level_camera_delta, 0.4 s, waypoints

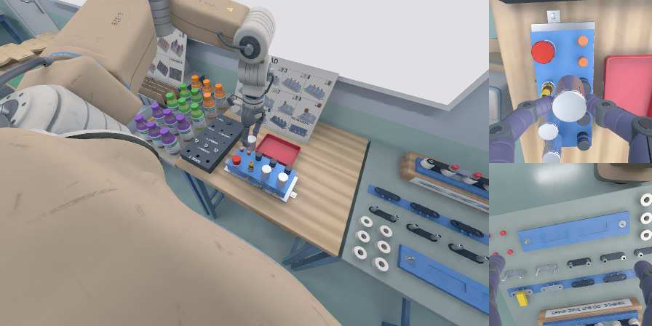R 613 299 -61, 0 100 0, -72 0 70, 126, tips 0 -74 146, 0 74 147. L 23 442 406, 0 100 0, 52 0 86, 26, tips 0 20 145, 0 -22 146. Base. Head 44 55. Camera 574, 0 82 57, 100 0 0

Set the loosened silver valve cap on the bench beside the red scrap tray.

L502515610501500500485t500465481i500549467
